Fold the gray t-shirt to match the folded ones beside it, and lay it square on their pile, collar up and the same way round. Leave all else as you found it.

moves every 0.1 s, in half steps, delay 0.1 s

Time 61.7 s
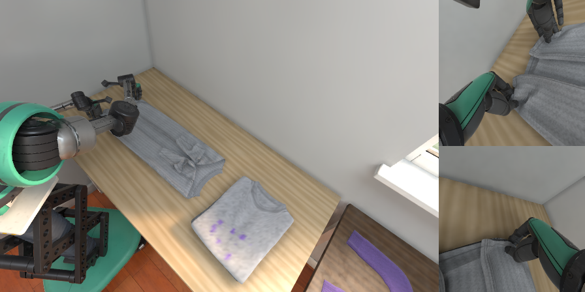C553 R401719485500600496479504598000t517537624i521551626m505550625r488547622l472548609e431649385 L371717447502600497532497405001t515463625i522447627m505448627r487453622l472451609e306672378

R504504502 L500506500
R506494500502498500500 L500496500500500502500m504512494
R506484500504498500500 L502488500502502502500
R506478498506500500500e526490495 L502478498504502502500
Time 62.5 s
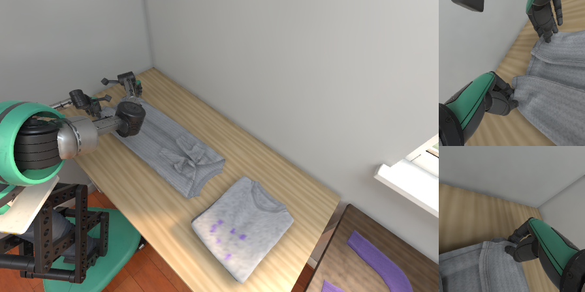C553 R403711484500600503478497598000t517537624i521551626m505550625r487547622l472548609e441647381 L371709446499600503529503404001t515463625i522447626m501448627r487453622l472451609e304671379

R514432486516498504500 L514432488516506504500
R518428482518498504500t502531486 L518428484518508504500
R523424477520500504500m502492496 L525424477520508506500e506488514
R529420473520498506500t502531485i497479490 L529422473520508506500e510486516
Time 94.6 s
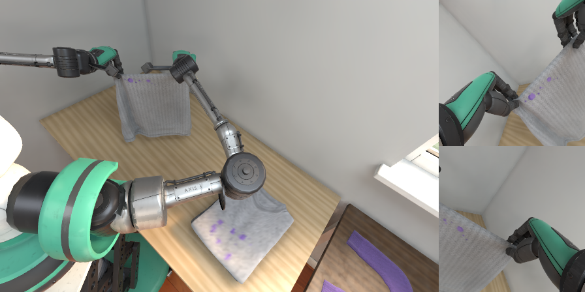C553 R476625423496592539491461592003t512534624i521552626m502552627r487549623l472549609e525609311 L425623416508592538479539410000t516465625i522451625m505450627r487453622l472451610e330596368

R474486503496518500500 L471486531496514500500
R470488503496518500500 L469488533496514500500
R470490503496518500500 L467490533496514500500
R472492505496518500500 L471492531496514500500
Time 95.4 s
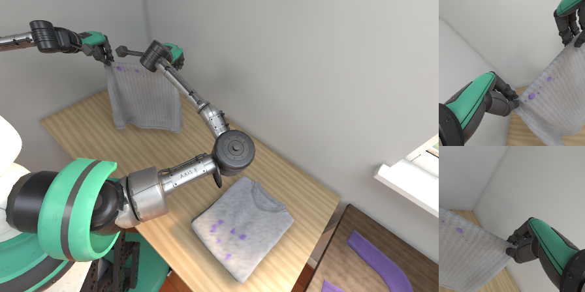C553 R466621425505594534511465593003t512534624i521552626m502552627r487550623l472549609e519605324 L414619428513594532464535414000t516465625i522451625m505450627r487453622l472451610e318599366

R494500500 L494500506
R498500500500502500500 L496500502500502500500
L498498500
L500498500
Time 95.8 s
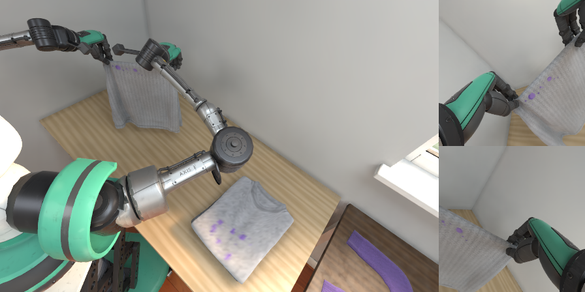C553 R466622425505594534512466593003t512534624i521552626m502552627r487550623l472549609e518605325 L414620429514594532463535414000t516465625i522451625m505450627r487453622l472451610e317599365

hold
hold
hold
hold
hold
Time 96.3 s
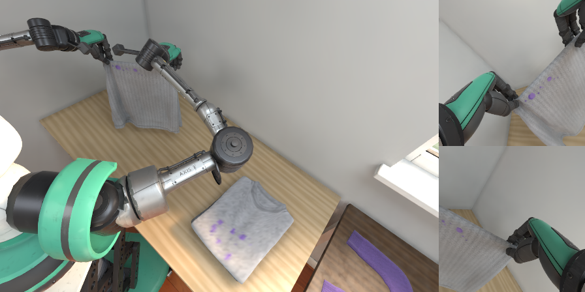C553 R466622425505594534512466593003t512534624i521552626m502552627r487550623l472549609e518605325 L414619429514594532463535414000t516465625i522451625m505450627r487453622l472451610e318599365

B499498497
B497494488
B493488475
R506498496 B490481461
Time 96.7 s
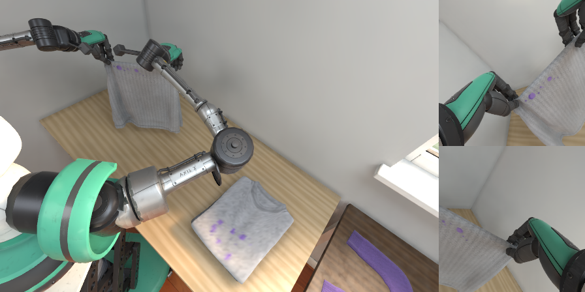C553 R469622423506594534514466593003t512534624i521552626m502552627r487550623l472549609e522605320 L418620428515594532461535415000t516465625i522451625m505450627r487453622l472451610e322599367

L508496492500500502500 B486475450
B483471440
B481467432
B479464425
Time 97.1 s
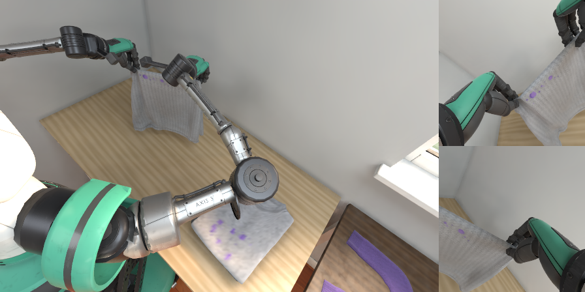C553 R499622404511594533528466590003t512534624i521552626m502552628r487550623l472549609e536605291 L449620416519594529448534422000t516465625i522451625m505451627r487453622l472451610e347599370

L498498498 B477462420
Rr502493497 B476461418
B477461419
B478462422
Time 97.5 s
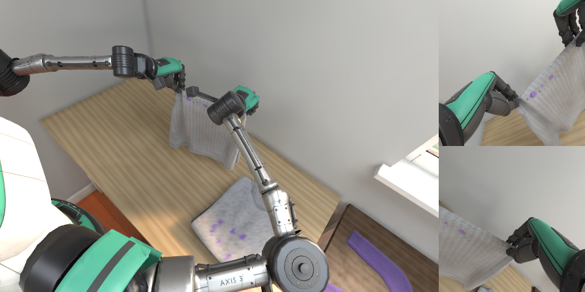C553 R542622362518594529550466580003t511534624i521552626m502552628r487548622l472549609e548605249 L496620387525594523430534437000t516464625i522451625m505451626r487453622l472451610e382599369

B479464426
B481468433
B484472442
B488477453
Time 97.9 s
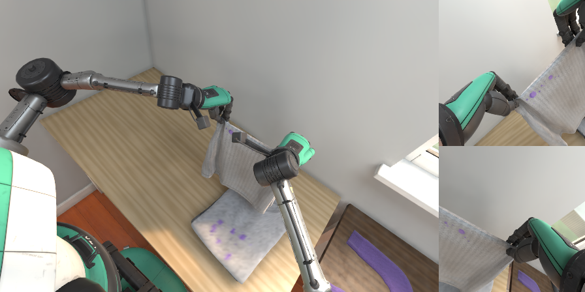C553 R564622327523594526563466570003t511534624i521552626m502552628r488548622l472549609e550605211 L524620359529594519420534450000t517464625i522451625m505451626r487453622l472451610e411599361

B491483465
B494490478
hold
hold
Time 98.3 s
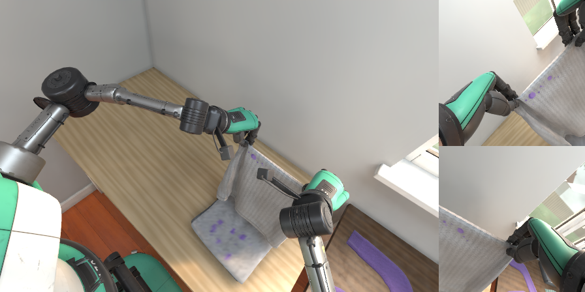C553 R573622308525594524569465564003t511534624i521551626m502552627r488548622l472549609e549605198 L535619344530594516416534458000t517464625i522451625m505451626r487453622l472451610e421599357

hold
hold
hold
hold
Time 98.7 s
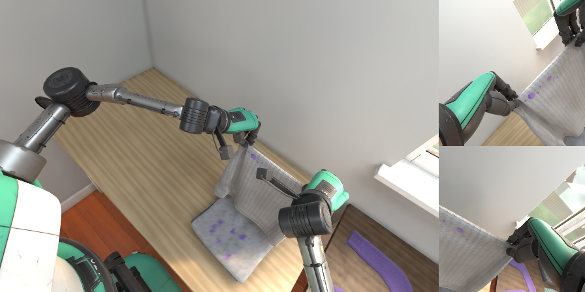C553 R572622309526594523569466564003t511534624i521551626m502552627r488548622l472549609e549605198 L535620345531594516416535457000t517464625i522451625m505451626r487453622l472451610e420599357

hold
hold
hold
hold
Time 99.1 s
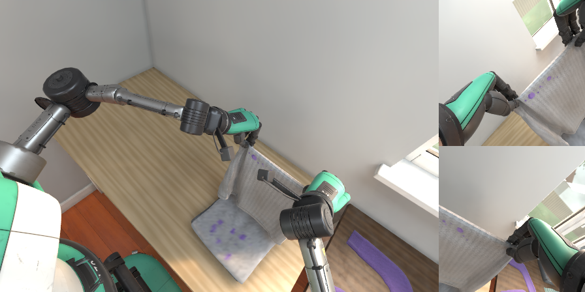C553 R572622309526594523569466564003t511534624i521551626m502552627r488548622l472549609e549605198 L535620345531594516416535457000t517464625i522451625m505451626r487453622l472451610e420599357

hold
hold
hold
hold
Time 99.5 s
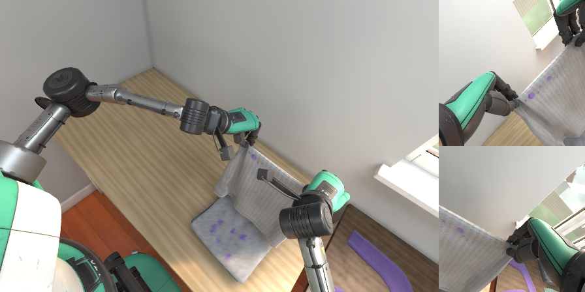C553 R572622309526594523569466564003t511534624i521551626m502552627r488548622l472549609e549605198 L535619345531594516416535457000t517464625i522451625m505451626r487453622l472451610e420599357

hold
hold
hold
hold
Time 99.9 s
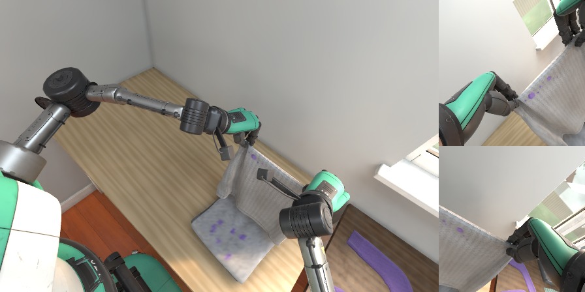C553 R572622309526594523569466564003t511534624i521551626m502552627r488548622l472549609e549605198 L535620345531594516416535457000t517464625i522451625m505451626r487453622l472451610e420599357

hold
hold
hold
hold
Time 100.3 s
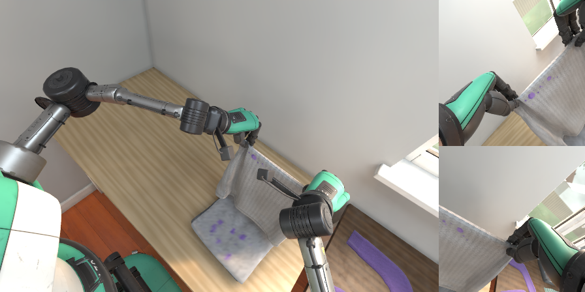C553 R572622309526594523569466564003t511534624i521551626m502552627r488548622l472549609e549605198 L535620345531594516416535457000t517464625i522451625m505451626r487453622l472451610e420599357

hold
hold
hold
hold
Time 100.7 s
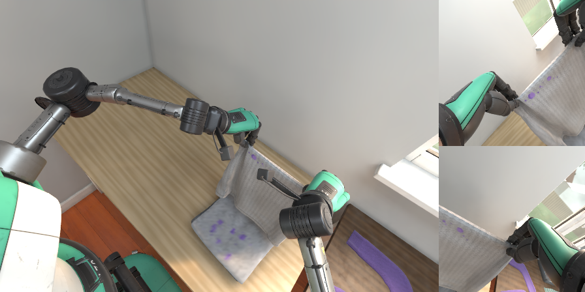C553 R572622309526594523569466564003t511534624i521551626m502552627r488548622l472549609e549605198 L535620345531594516416535457000t517464625i522451625m505451626r487453622l472451610e420599357

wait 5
R502498502 L502500502
R504498506 L506502506
R508498510 L508502508
R510498512 L510500510
R514498514 L514498514
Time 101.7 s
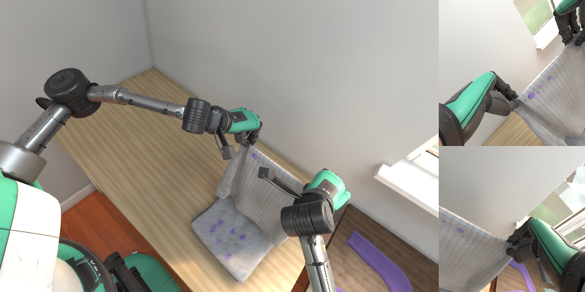C553 R574621311525594523569466564003t511534624i521551626m502552627r488548622l472549609e549605200 L536620346531594516416534457000t517464625i522451625m505451626r487453622l472451610e421600357

R518498516502500498500 L518498518500500498500
R523498523 L521500523
R527498529502500498500 L527500529502500498500
R533500535502500498500 L533498535502500496500
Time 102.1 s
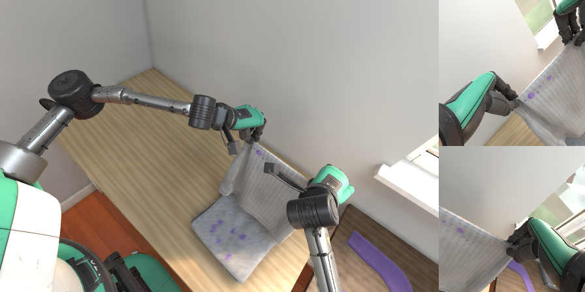C553 R578621314526594524569465564003t511534624i521551626m502552627r488548622l472549609e550605204 L540620350531594516417535457000t517464625i522451625m505451626r487453622l472451610e424600356

R537500539504500498500 L537500541502500496500
R541500541504500496500 L539500545502500496500e522504491
R545500545e501496540 L543500547504500494500e526500487
R547500549504500494500e499496546 L547498549504500494500
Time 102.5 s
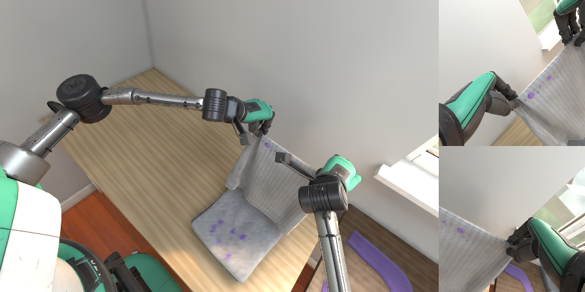C553 R586622323527593525568463563003t511534624i521551626m502552628r488548622l472549609e550606212 L548620359533593517417537458000t517464625i522451625m505451626r487453622l472451610e430601354

R549498551506500494500e497498546 L549498551504500494500
R551502551506500494500 L549502553504500494500
R553500551506502494500 L549500555504500492500
R551504551506502494500 L549504553504500492500
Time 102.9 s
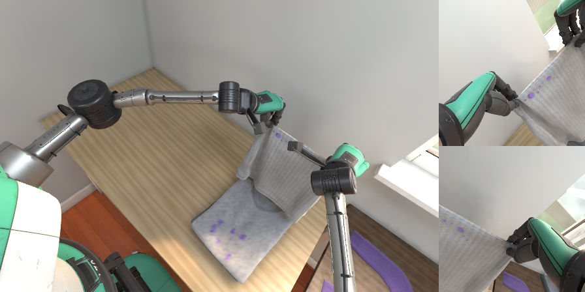C553 R596622333530591528567459562003t511534624i521551626m502552628r488548622l472549609e550605223 L559620369536591519419541459000t517464625i522451625m505451626r487453622l472451610e438603349

R549506551506500492500 L549504553504500492500
R545508545506500492500 L543506547504500492500
R537510537506500494500 L537508539504500492500
R527512527 L527510529504500492500
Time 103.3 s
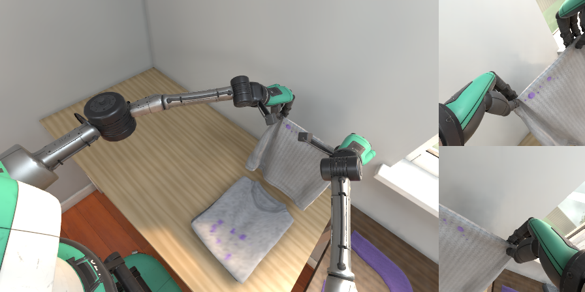C553 R607624344534589531565454561003t511534624i521552626m502552628r488548622l472549609e547607234 L570623380541589520420545460000t517464625i522451625m505451626r487453622l472451610e449605341

R520514518504500496500 L518512520504498494500
R512518512504502496500 L512518514504498496500
R508520508504502496500 L508522510
R506520506 L506520506502500496500
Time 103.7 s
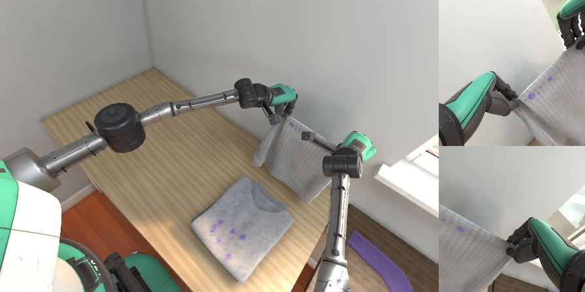C553 R610627347535588533564452559003t511534624i521552626m502552628r488548622l472549609e546609238 L573626383543588522422548460000t517464625i522451625m505451626r487453622l472451610e453607336

R504518504e498502500 L504516506
R502514502500500498500 L502514504
R502508500 L500510502
L500504498
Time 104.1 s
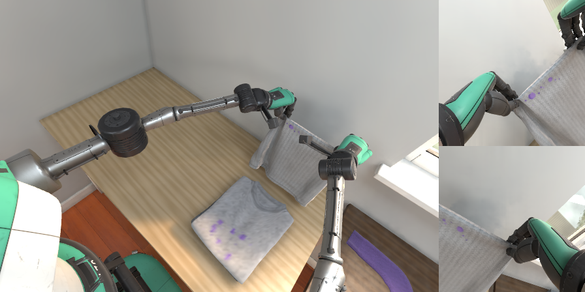C553 R611631348537587533564451559003t511534624i521552626m502552628r488548622l472549609e546610239 L574630384544587522423549461000t517464625i522451625m505451626r487453622l472451610e454609336

R500502500
hold
L498498500
hold
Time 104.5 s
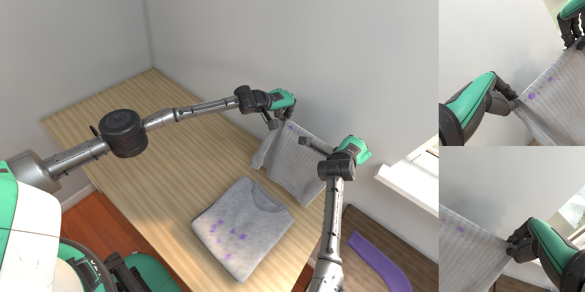C553 R611632349537587533564451559003t511534624i521552626m502552628r488548622l472549609e546610239 L574630384544587522423550461000t517464625i522451625m505451626r487453622l472451610e454609336

hold
hold
R500496496
hold
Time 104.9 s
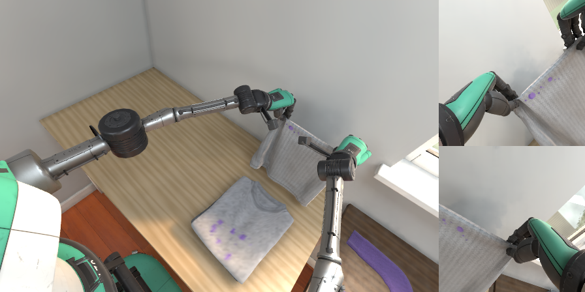C553 R611632348537587533564451559003t511534624i521552626m502552628r488548622l472549609e546610239 L574630384544587522423550461000t517464625i522451625m505451626r487453622l472451610e454609336

L498498498
hold
hold
hold
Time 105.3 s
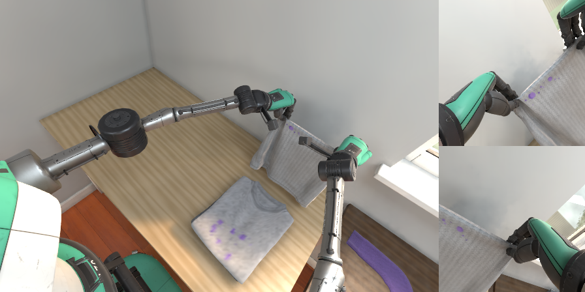C553 R611631348537587533564451559003t511534624i521552626m502552628r488548622l472549609e546610238 L574630384544587522423550461000t517464625i522451625m505451626r487453622l472451610e454609336

hold
hold
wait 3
R500502498 L500504500
R500506498 L500508500
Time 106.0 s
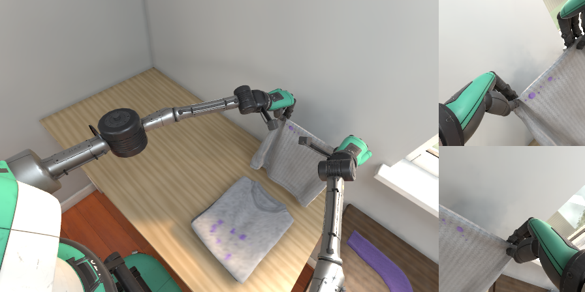C553 R611632348537587533564451559003t511534624i521552626m502552628r488548622l472549609e546610238 L574630384544587522423550461000t517464625i522451625m505451626r487453622l472451610e454609336

R498512498 L498512498
R498514498 L498514496
R496518496 L496518496
R494520494 L494522496
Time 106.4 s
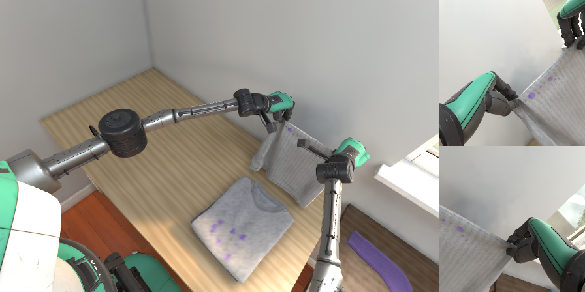C553 R610635348537587533564450559003t511534624i521552626m502552628r488548622l472549609e546612238 L573634384544587522423550461000t517464625i522451625m505451626r487453622l472451610e453611337

R490522490 L488524492
R486522484 L484524484e469504531
R475518475 L475520473
R467516465 L465518465
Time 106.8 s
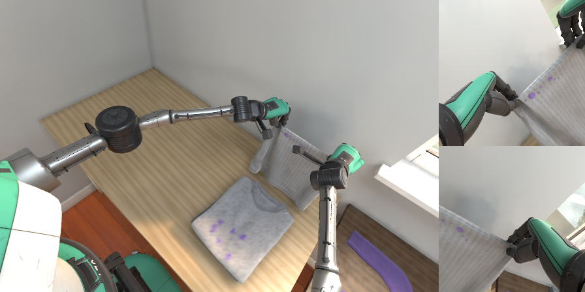C553 R607640345537587533564450559003t511534624i521551626m502552628r488548622l472549609e548614232 L571638381544587523423550461000t517464625i522451625m505451626r487453622l472451610e447612344

R459510459 L459512457498502502500
R457506455e511502440 L455508455
R455504453e509498440 L453506451
R453506451 L451508449
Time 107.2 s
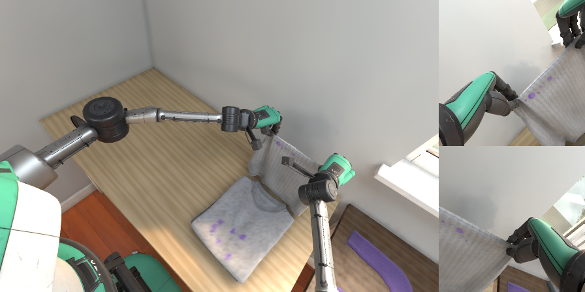C553 R598642335537587534564450559003t511534624i521551626m502552628r488548622l472549609e550615221 L560641371545587523423550461000t517464625i522451625m505451626r487453622l472451610e436614352

R451510451 L453508449
R453512451500500500500 L453510451
R455514453 L455516453500500500500e462508517
R457516455500500500500 L457520455e468510513
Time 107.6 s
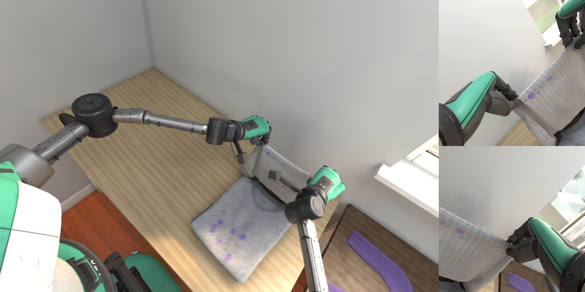C553 R589644326537586534563450559003t511534624i521551626m502552628r488548622l472549609e551617209 L552643362545586523423550461000t517464625i522451625m505451626r487453622l472451610e427617356

R461520461 L461520461e470510511
R465522465500500500500 L467520465500502500500e476514507
R471522471 L473522469e480514506
R477520475500500498500 L477520473e484512504
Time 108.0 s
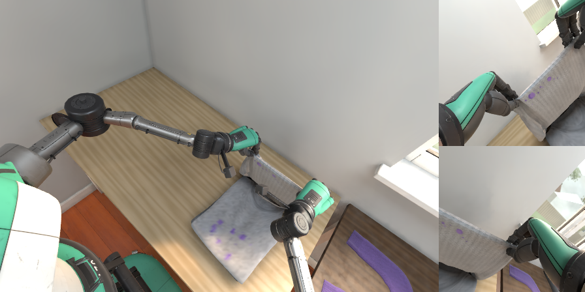C553 R582648319537586534563449558003t511534624i521551626m502552628r488548622l472549609e550618201 L545647355546586523423551461000t517464625i522451625m505451626r487453622l472451610e421619358

R480520480 L480520480500500500500e486510504
R484518484 L482516484
R488514488 L486514488
R490510490 L490510490
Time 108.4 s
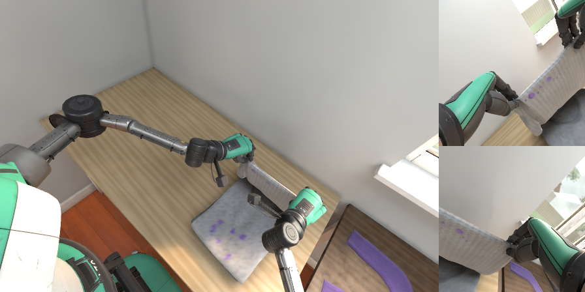C553 R579652315538586535563449558003t511534624i521551626m502552628r488548622l472549609e549619198 L541651351546586523423551461000t517464625i522451625m505451626r487453622l472451610e419621358

R494508492 L494508492
R494506494 L494506494
hold
hold
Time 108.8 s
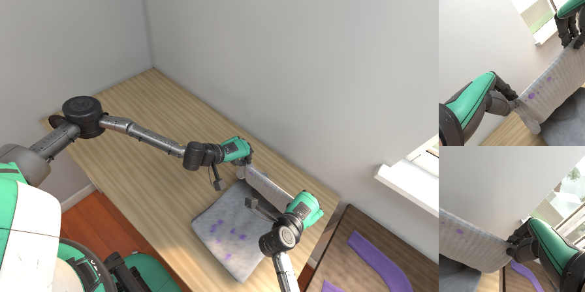C553 R578653314538586535563449558003t511534624i521551626m502552628r488548622l472549609e549620197 L541652350546586523423551461000t517464625i522451625m505451626r487453622l472451610e418622358

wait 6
R498502496 L496502498
R494504494 L494504494
R490506490 L490506490
R488508488502500500500 L488508488
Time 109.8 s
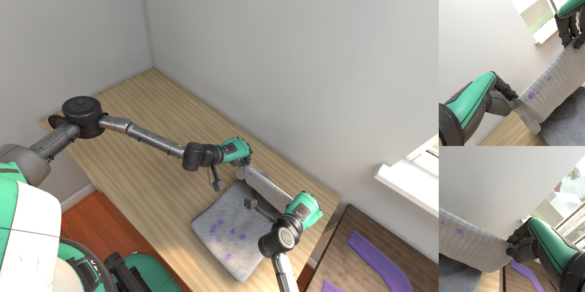C553 R577654314538586534563449558003t511534624i521551626m502552628r488548622l472549609e549620196 L540653349546586523423551461000t517464625i522451625m505451626r487453622l472451610e418623358

R484512484 L484512484500500498500
R480516480 L480516480
R475522475500500498500 L475522475
R473526471 L471526471e484512502
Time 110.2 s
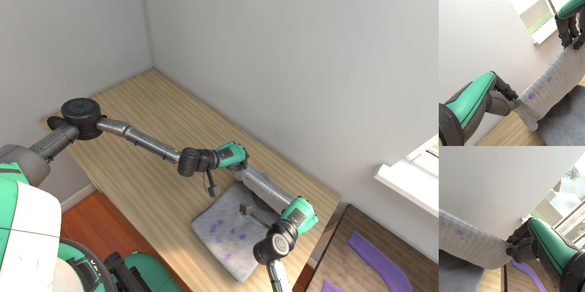C553 R573657309538585535563448558003t511534624i521551626m502552628r488548622l472549609e548621192 L536656345546585523424552461000t517464625i522451625m505451626r487453622l472451610e415626359

R469534465502500498500 L467534465502500498500e482516502
R465538461502500498500 L463540461
R459546459502500498500 L459546457
R457550457502500498500 L457550455500500498500
